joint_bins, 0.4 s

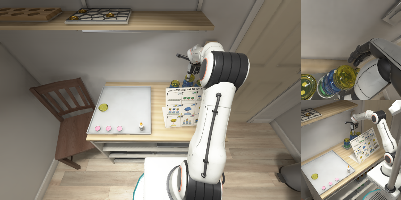R joints 10 35 83 -40 36 38, 789 -172 204, 0 -1 -100, 82 -58 1, 87, tips 21 12 177, 34 120 178, 9 121 178, -14 57 93, -31 57 82. Torso joints 586. Base. Head 0 50. Camera 19 156 828, 64 0 -77, 0 -100 0

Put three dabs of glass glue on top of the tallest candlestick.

131 125 127 149 125 98 163 128 128 128 128 128 128 128 128 128 128 128 128 129 126 130 128 128 128 128 128 128
